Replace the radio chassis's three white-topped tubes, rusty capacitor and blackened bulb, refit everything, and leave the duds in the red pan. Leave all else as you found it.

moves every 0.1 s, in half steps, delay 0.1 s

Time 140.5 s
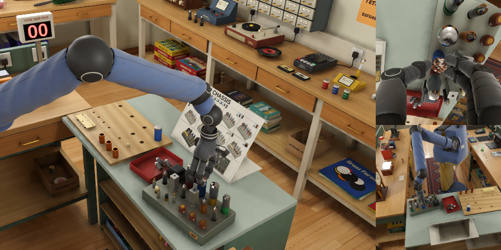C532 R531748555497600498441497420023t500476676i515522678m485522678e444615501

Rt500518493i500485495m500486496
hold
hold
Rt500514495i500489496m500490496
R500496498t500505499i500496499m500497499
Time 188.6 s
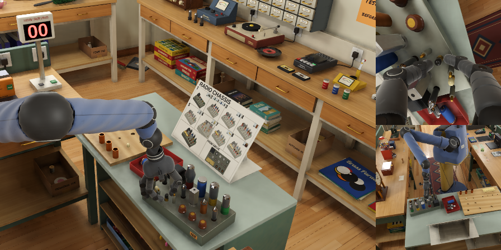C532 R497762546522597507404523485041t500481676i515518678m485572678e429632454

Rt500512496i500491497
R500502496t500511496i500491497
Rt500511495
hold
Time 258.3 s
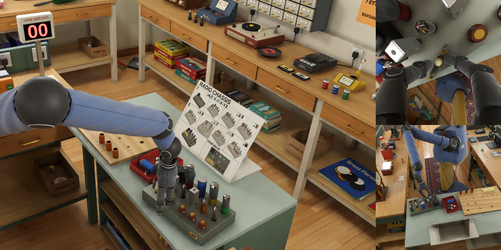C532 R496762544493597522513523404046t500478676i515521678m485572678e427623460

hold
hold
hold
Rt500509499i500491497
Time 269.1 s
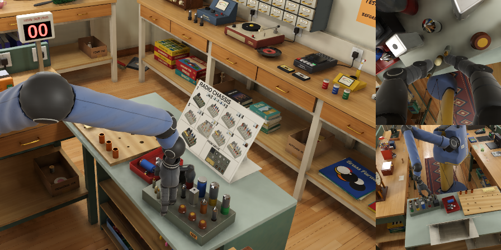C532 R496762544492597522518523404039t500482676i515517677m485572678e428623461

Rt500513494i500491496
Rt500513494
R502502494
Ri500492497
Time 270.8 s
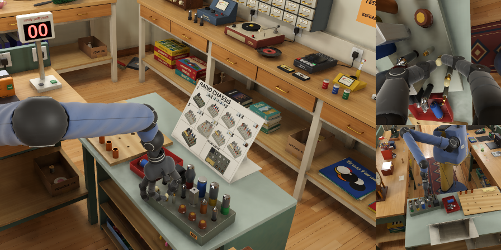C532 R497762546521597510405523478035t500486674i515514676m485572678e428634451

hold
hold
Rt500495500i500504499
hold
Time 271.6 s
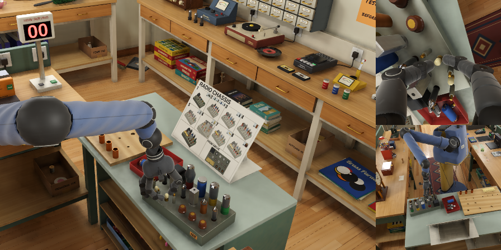C532 R497762546522597508404523486044t500479674i515519675m485572678e428634452

Rt500500502i500500501
Rt500499502i500499501
Ri500499501
hold
Ri500500501
Ri500500501
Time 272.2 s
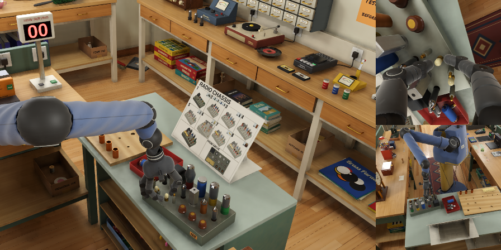C532 R497762546522597508404523486046t500478676i515520677m485572678e428634452

R502504498500494500500
R500504496500464500500
R498504494500430500500
R498502492500416500500e487494489
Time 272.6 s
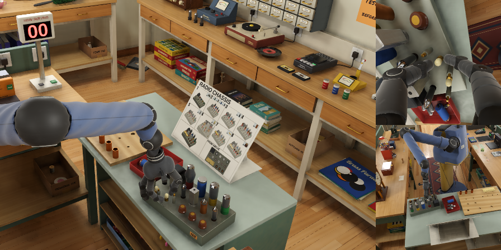C532 R496762546519597513411523460046t500478676i515521678m485572678e426633450

R500502492500412498500e492494496
R502504492502412500500
R502504492502412500500
R502504492502412500500t500499500
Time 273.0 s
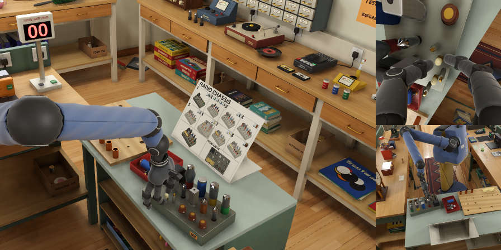C532 R496762545507597522455523414045t500479676i515521678m485572678e424631450

R504502492500410500500
R504502492500410500500e525466558
R504504494502430500500e523476550
R504504496502466500500
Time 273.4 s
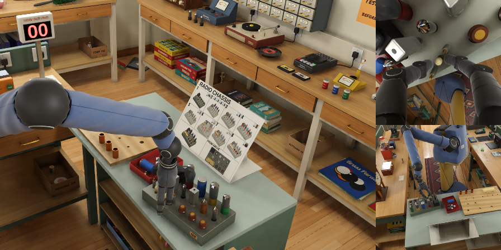C532 R496762544493597523514524404046t500478676i515521678m485572678e427624459

hold
hold
hold
Rt500510497i500491497
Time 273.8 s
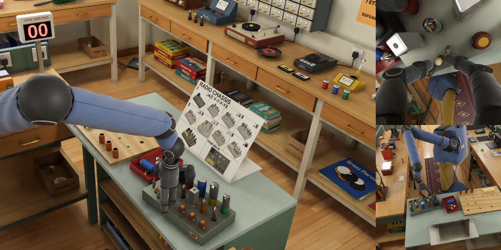C532 R496762544492597523517524404046t500478676i515521678m485572678e427624459

Rt500511496
Rt500511497i500491497
Rt500510497i500491497
hold
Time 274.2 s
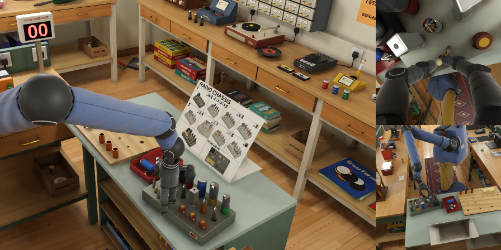C532 R496762544492597523517524404035t500486674i515515676m485572678e427624459

hold
hold
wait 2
R500504498500538500500
R500504500500578500500
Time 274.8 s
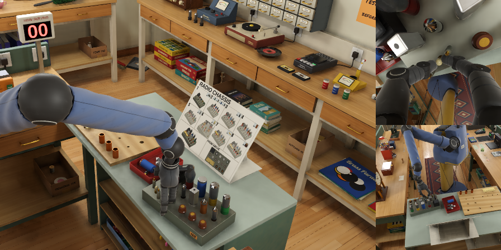C532 R496762544495597523507524403035t500486675i515515676m485572678e426625457

R500504500500590500500e489536457
R500504502500590502500
R502504504500590502500
R502506504500590500500
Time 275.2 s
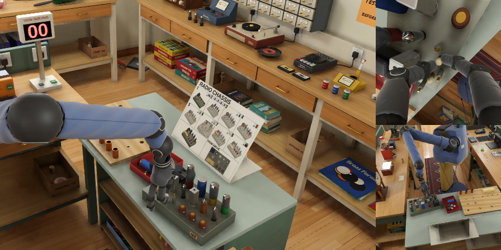C532 R496762545510597522444523420035t500486675i515514676m485572678e424632449

R502506504498588500500e517512509
R502506502498586500500
R504506502500586500500
R504506502500570500500
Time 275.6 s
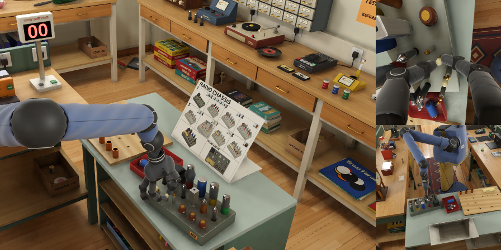C532 R497762546521597511407524471035t500486675i515514676m485572678e427634451

R502506500500536500500
hold
hold
Rt500494500i500504500
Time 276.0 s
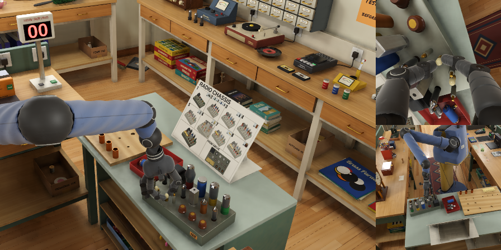C532 R497762546523597507404524487035t500486675i515514676m485572678e428634452

Rt500496499i500504499
Rt500496498
Rt500495499i500505500
Rt500497501
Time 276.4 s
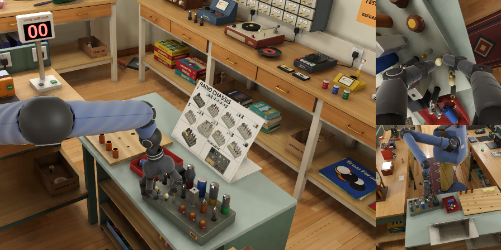C532 R497762546523597507404524486042t500481673i515519675m485572678e429634453

Rt500498503i500502502
Ri500500501
Rt500499502i500499502
Ri500500501
Ri500500501
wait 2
R500504494500464502500
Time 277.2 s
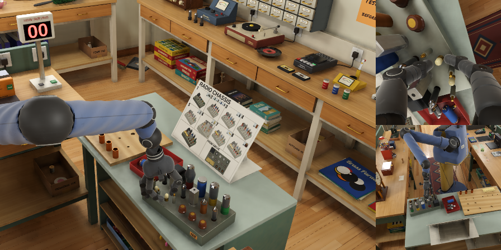C532 R497762546523597507404524486046t500478677i515521678m485572678e429634453

R498504492500428502500e485498485
R499502490500416500500e485498485
R501502490502414500500
R500504492502412502500
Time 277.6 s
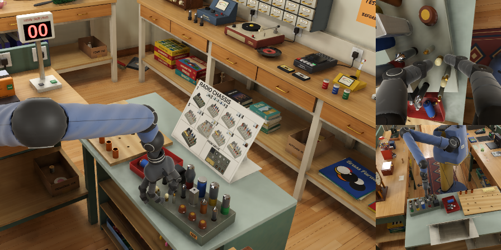C532 R496762546516597516423523441046t500478677i515521678m485572678e424633449

R500504492502412500500
R502504492500412500500e510478529
R504502492500410500500
R506504492500410500500
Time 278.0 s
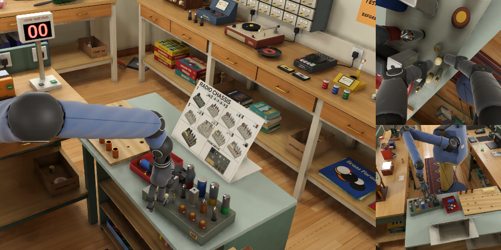C532 R496762545502597523476523406046t500478677i515521678m485572678e425628453

R504504492502426500500
R502504496502462502500
hold
R502502496500500500500
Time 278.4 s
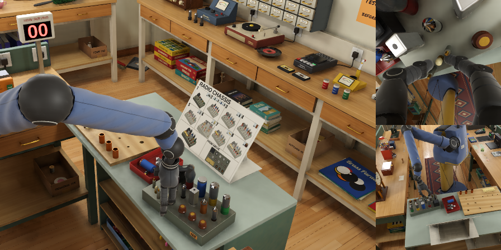C532 R496762544492597522517523404046t500478677i515521678m485572678e428624460

hold
Rt500510498i500491497
Rt500512496
Rt500512496i500491497
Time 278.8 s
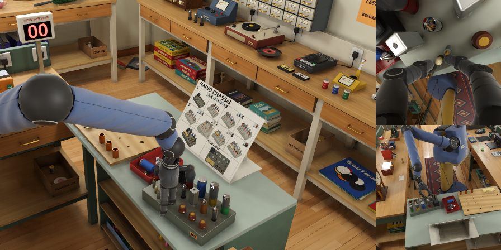C532 R496762544492597522517523404039t500483676i515517677m485572678e428624460

Rt500512495i500491497
Rt500512494
Rt500512494
hold
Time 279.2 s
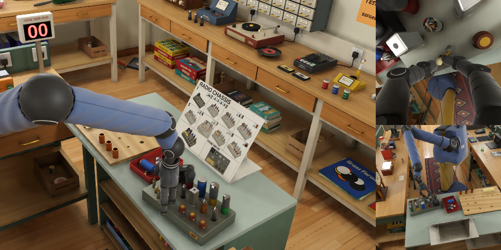C532 R496762544492597522517523404034t500487674i515516677m485572678e428624460

hold
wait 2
R502504498500538500500
R500504500500578500500e485534451
R500502500502592500500
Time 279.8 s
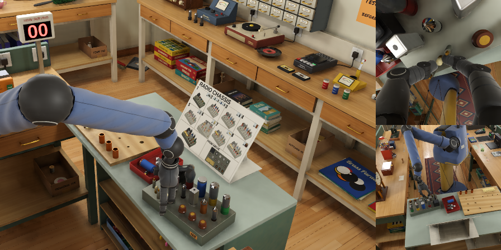C532 R496762544496597523499523403034t500487674i515516676m485572678e426628454

R502504502502590500500
R502502502500590500500
R504502502500590500500e506518494
R504504502500590500500
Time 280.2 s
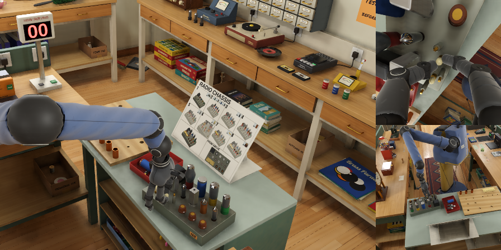C532 R496762546512597521438524425034t500487674i515516677m485572678e424633448

R504502500502588500500
R506504502502588500500
R506504500500570500500e532502532
R504502498500534500500
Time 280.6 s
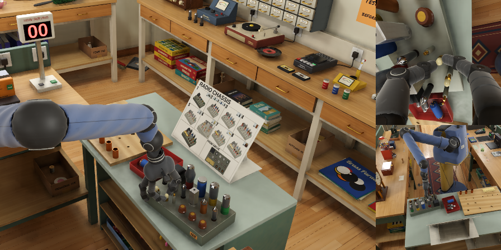C532 R497762547522597510405524478034t500488674i515516677m485572678e428635451

R502504496
hold
hold
Rt500495499i500504500
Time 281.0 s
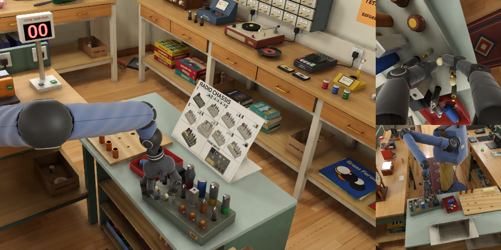C532 R498762547523597508404524487034t500488674i515516677m485572678e428635451

Rt500496498i500504499
Rt500496498i500504499
Rt500494500i500504500
Rt500496502i500501501
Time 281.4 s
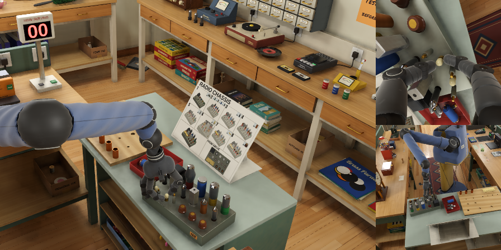C532 R498762546523597508404524486041t500483672i515521676m485572678e428635451

Rt500497503
Rt500499503i500499501
Rt500499502
Rt500499502i500500501
Rt500499501
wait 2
R498502496498464502500
